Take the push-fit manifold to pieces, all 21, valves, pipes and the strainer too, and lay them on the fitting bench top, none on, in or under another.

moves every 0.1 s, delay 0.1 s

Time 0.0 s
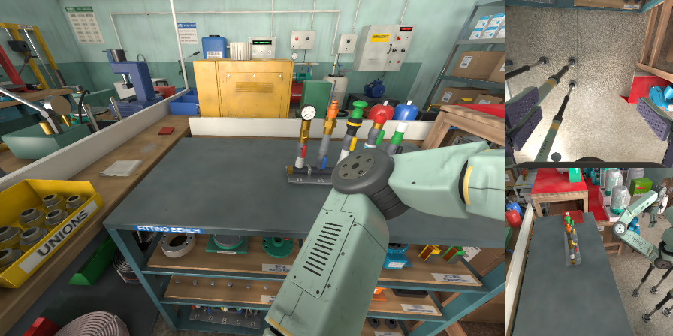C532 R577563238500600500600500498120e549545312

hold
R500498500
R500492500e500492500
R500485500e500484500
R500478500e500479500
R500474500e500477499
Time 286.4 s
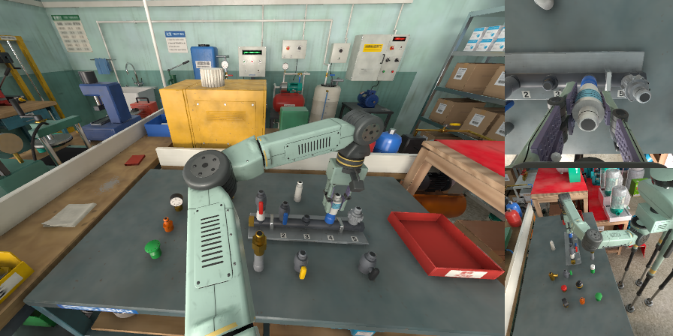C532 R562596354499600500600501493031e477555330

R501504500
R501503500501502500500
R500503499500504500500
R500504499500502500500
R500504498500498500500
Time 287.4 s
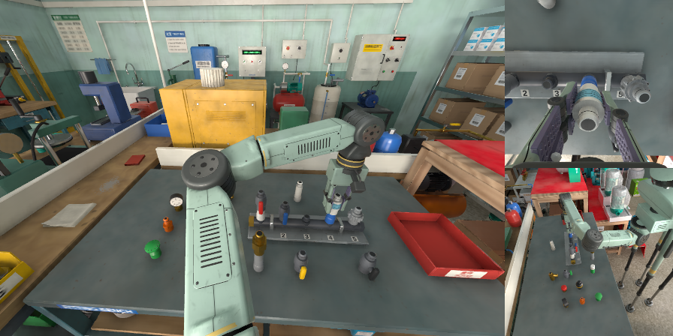C532 R562596353500600501600500494031e477554329

R498503500499500501500
R498504501499497501500
R498504501500496501500
R499504500500499501500
R499504501500503501500
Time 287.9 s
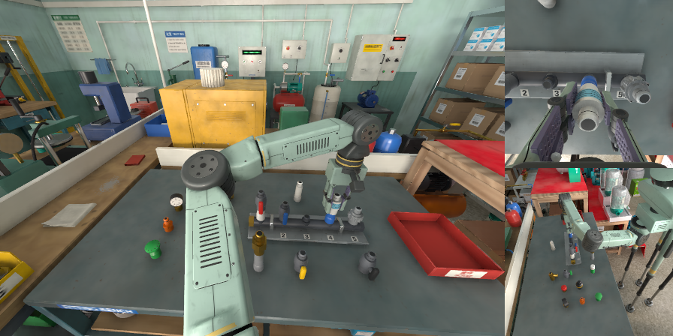C532 R562596354500600501600500496031e476554329

R499503501500504501500
R499504501500501501500
R500504500500497501500
R499503500500496501500
R499503501500499501500
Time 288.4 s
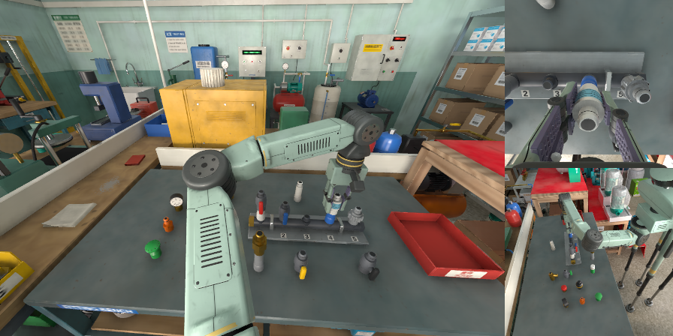C532 R562596354500600501600500495031e477554329

R499504501500502500500
R500504500500503500500
R499503500
R499504500500498501500
R500504500500496501500
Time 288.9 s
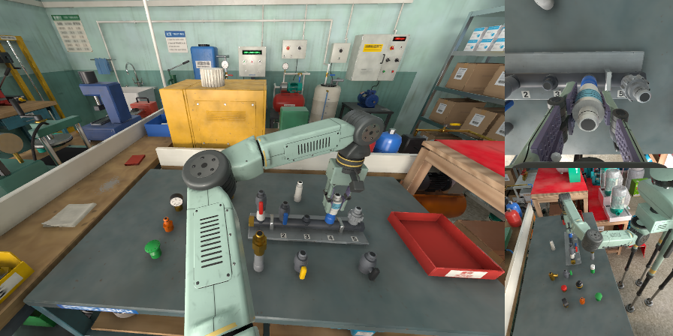C532 R562596354500600500600500493031e477554329

R500503500
R499503500500502500500
R498504500500504500500
hold
R499503501499499501500
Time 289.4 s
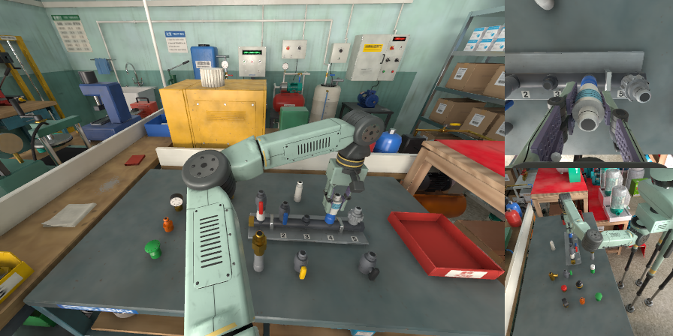C532 R562596354500600501600500492031e477554329

R499504501499496501500
hold
R499503500500500500500
R499503500500503500500
R499504501500503501500
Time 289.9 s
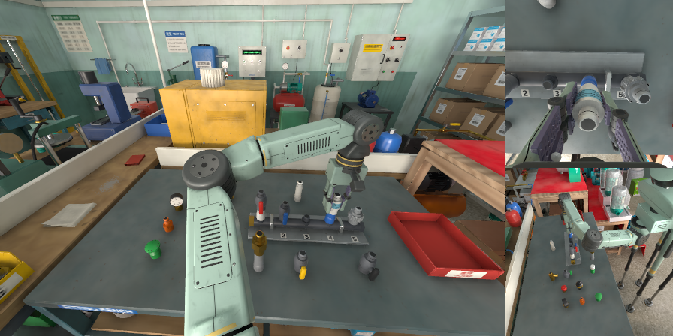C532 R562596354500600500600500494031e477554329

R500504501500500501500
R500503500500497501500
R500503500500497500500
R500504500500500500500
R500504500500502500500
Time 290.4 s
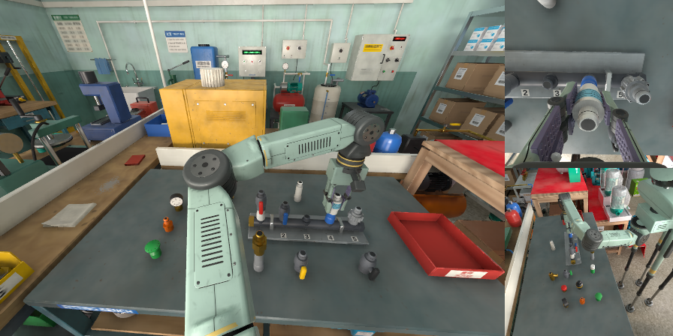C532 R562596354499600500600501495031e477554329

R500503499500503500500
hold
R500504499500498500500
R499504499500496500500
R498504499499498500500
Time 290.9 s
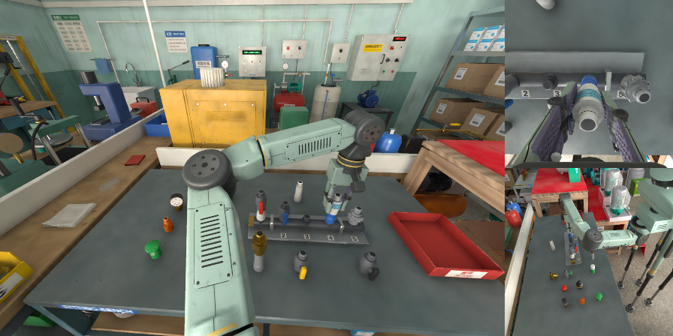C532 R562596353499600501600501494031e477554329

R498503500499502500500
R499504500499504501500
R498504501
R498503501500498501500
R498503501500496501500
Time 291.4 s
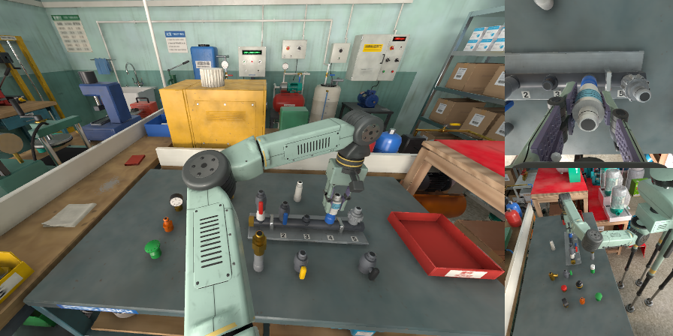C532 R562596354500600500600500492031e477555329

R499504501
R499504502500501501500
R499504502500503501500
R500503502
R500504501501499501500
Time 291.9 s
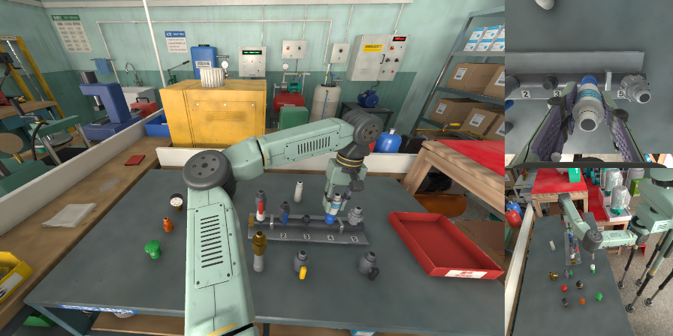C532 R562596354500600500600500492031e477555330

R501504501501497500500
R500503501500497500500
R501503500500500500500
R501504499501503500500
R500504499500503500500
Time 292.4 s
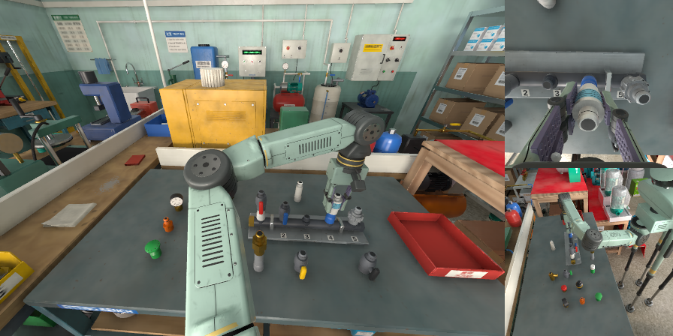C532 R562596354499600500600501494031e478554330

R499503499
R499503499500497500500
R499504499500496500500
R499504500499499500500
R499503500499502500500
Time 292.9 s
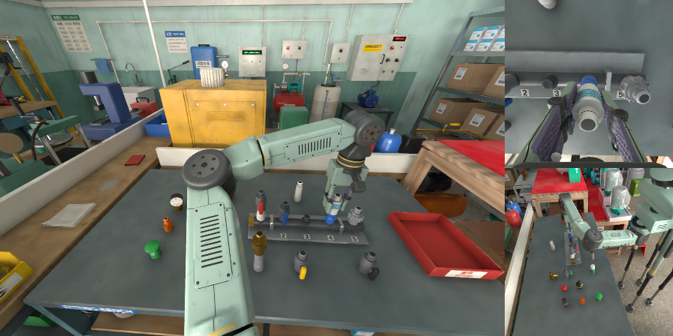C532 R562596353500600501600500495031e477554329

R499503500499504500500
R499504500500502501500
R500504500500498501500
R499503500500496501500
R499504501
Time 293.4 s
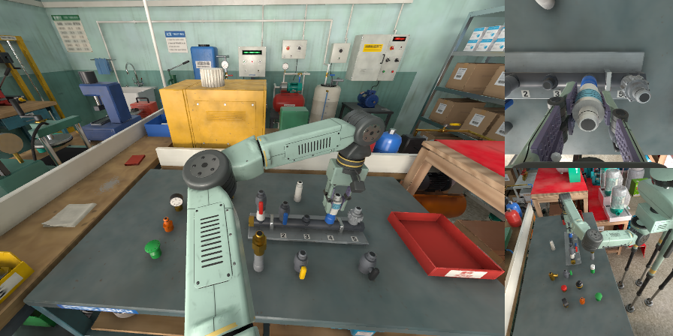C532 R562596354499600501600501494031e477554330

R499504501499501500500
R499503500500504500500
R499503500
R499504501500499501500
R500504501499496501500
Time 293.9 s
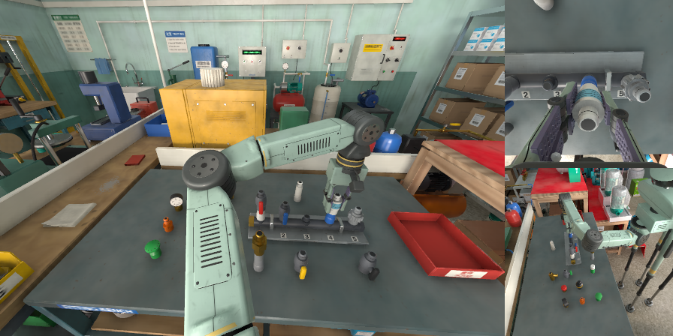C532 R562596354500600501600500492031e477554329

R500503500
R499503500500501500500
R499504499500503500500
R500504499500503500500
R499503500500500500500
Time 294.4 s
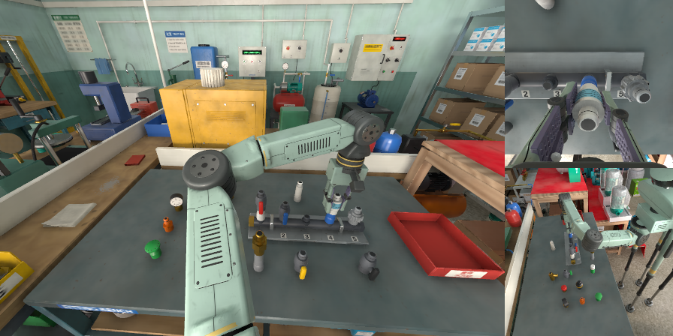C532 R562596354500600501600500493031e477554330

R499503500500497500500
R499504499500497501500
hold
R499503500499502500500
R499504501499504500500
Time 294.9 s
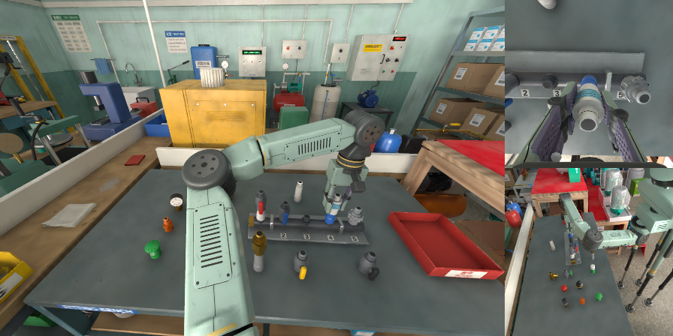C532 R562596353500600501600500495031e477554329

R498504501499501501500
R499503500500498501500
R499503501500496501500
R499504501500498501500
R500504501500502500500
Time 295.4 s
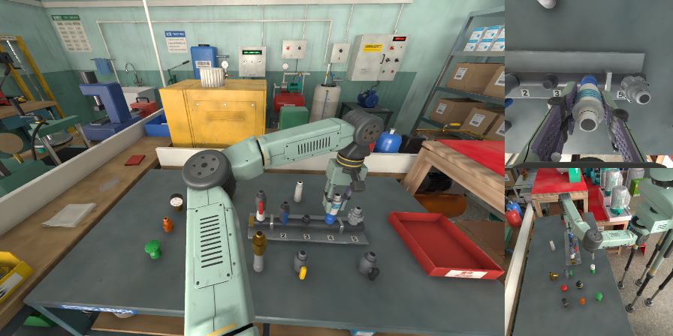C532 R562596354500600500600500495031e477554329

R500504501500504500500
R500503501
R500503501500499501500
hold
hold
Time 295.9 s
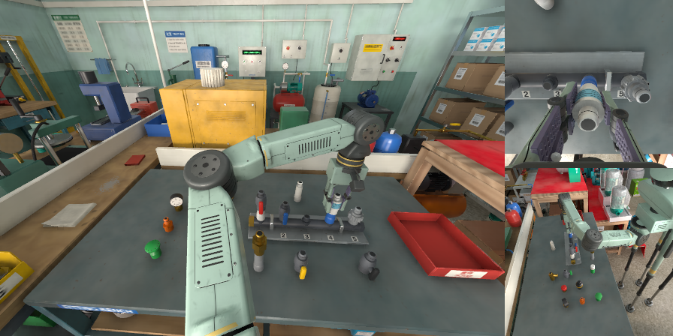C532 R562596354499600500600501493031e477554330

R500501501500499499515
R500502501
R500502500501499499500
hold
hold
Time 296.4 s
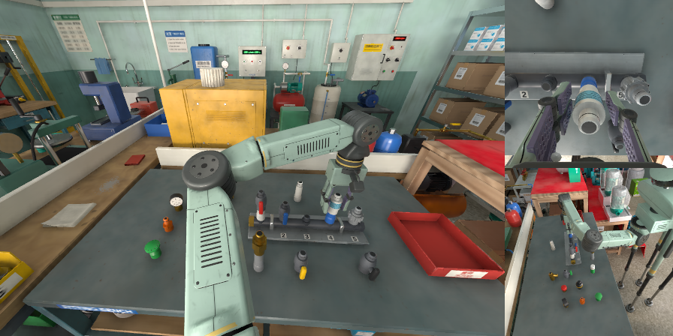C532 R562597354500600500600500494046e477555329

hold
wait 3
R500500500500500500478
hold
hold
hold
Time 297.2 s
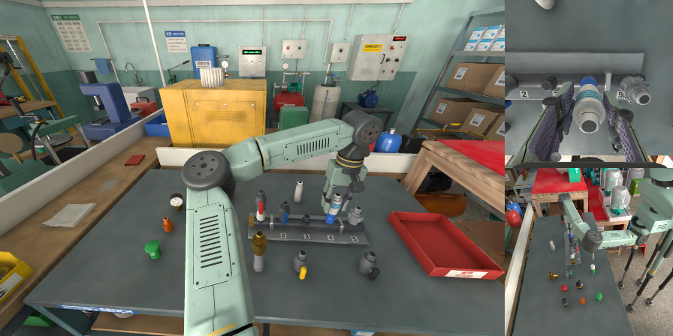C532 R562597354501600501600500494036e477555329

hold
hold
hold
R500500500500500500490
hold
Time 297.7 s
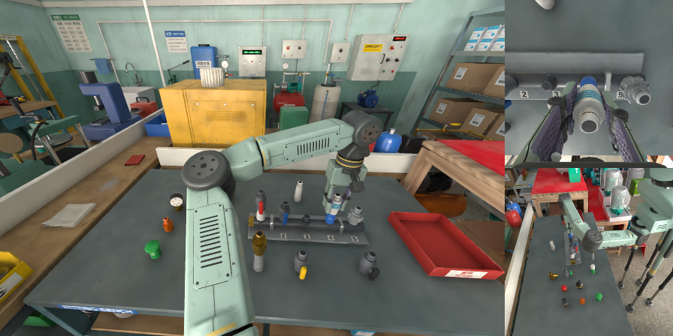C532 R562597354500600501600500494031e477555329

hold
hold
hold
hold
hold
R500501500
hold
R499502500
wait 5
R499503500
R499504500
hold
R500505500
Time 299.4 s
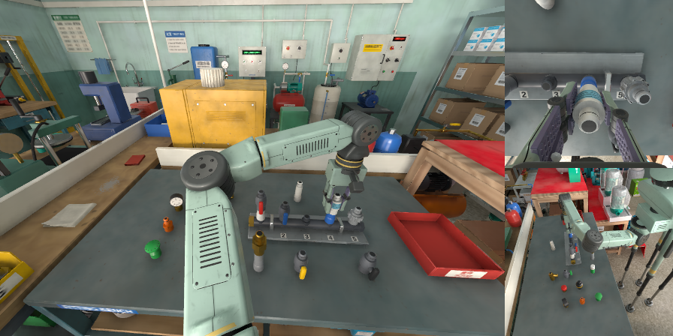C532 R562597354501600501600499494031e476555329

hold
R499506499
hold
R500507500
R500508500
hold
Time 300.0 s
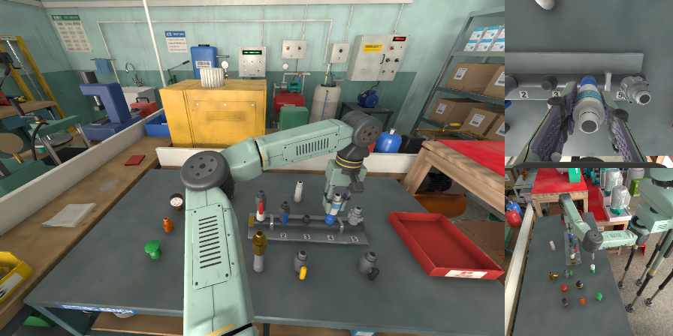C532 R562597354501600501600499494031e476555330

hold
hold
R500509500
R500510501
R500511501
R500512501
R500513501
R500514501
R500515501
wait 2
R500512501
R500510501
R500506501
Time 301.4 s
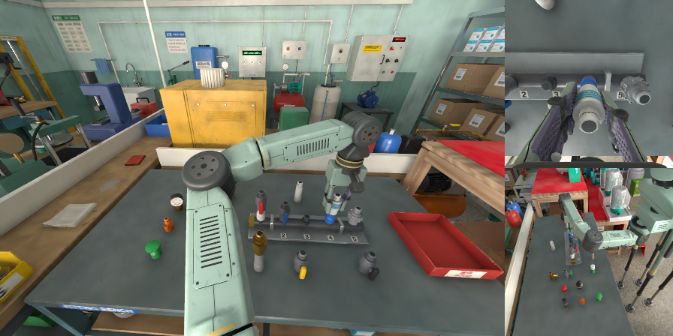C532 R562597354501600501600499494031e477555330

R500503501
R500501501
R500500501
R500498501
hold
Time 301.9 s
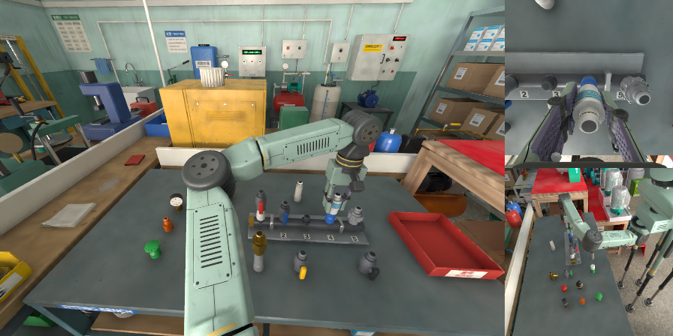C532 R562597354500600500600500494031e477555329

R500498500
R499498500
hold
hold
hold
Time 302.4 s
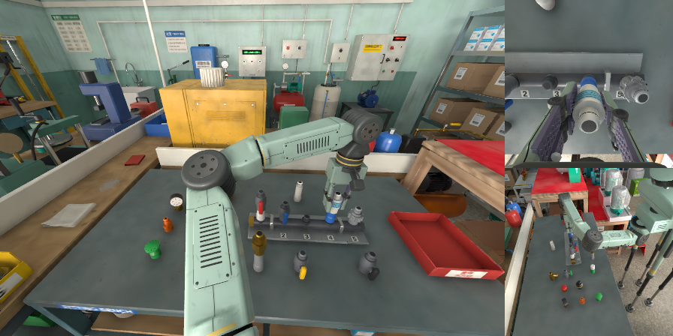C532 R562596354501600500600499494031e476554329

R500502499
R499503499
R500503499
R500503500499500501514
R500502500499500501512
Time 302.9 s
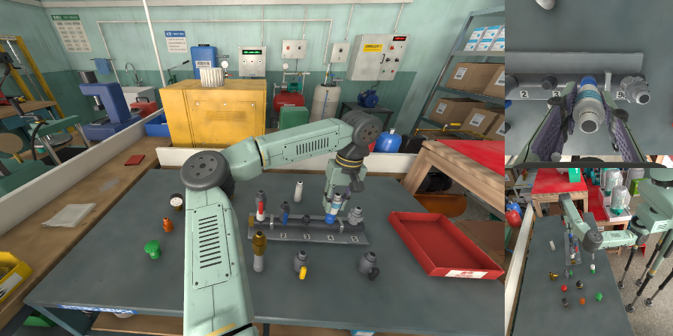C532 R562597354501600501600499494031e476555329

R500501500500500500500
hold
R500500500
R500501500
R500502500
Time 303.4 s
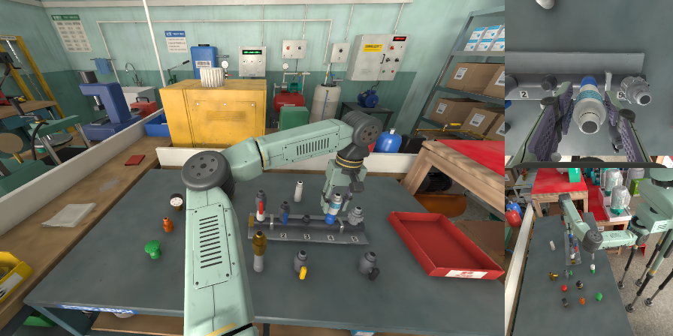C532 R562597354501600501600499494043e476555329

R500504501
R500505501
R500505500
R500504500
R500503500
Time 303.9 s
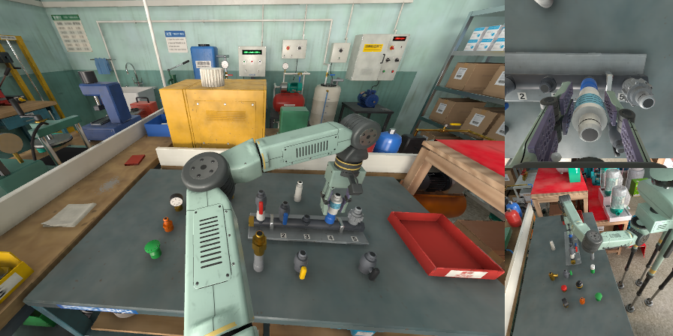C532 R562599354501600500600499494043e476556330

hold
hold
R500500500500500500477
hold
hold
hold
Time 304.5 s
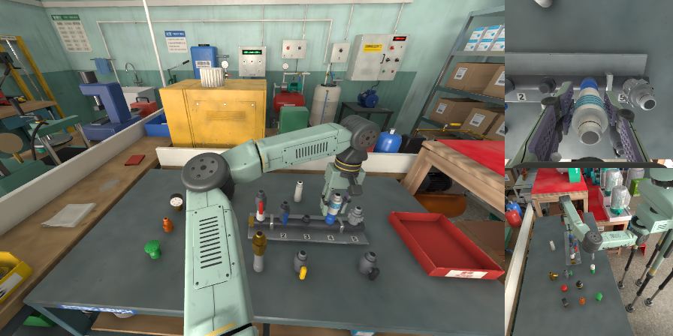C532 R562600354501600500600499494038e476556330

hold
hold
hold
hold
hold
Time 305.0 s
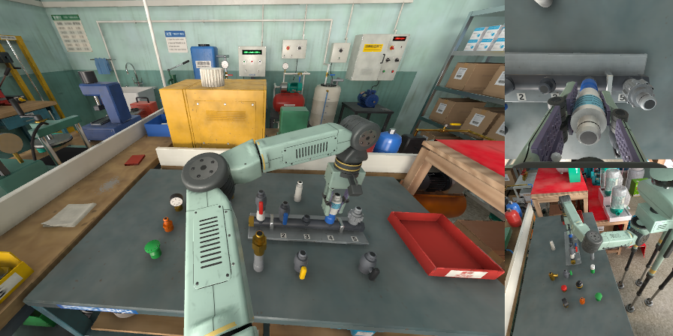C532 R562600354501600501600499494031e476556330

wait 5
R501500500500500499500
R501500500500500498500
R501500500
hold
R501500500500500499500
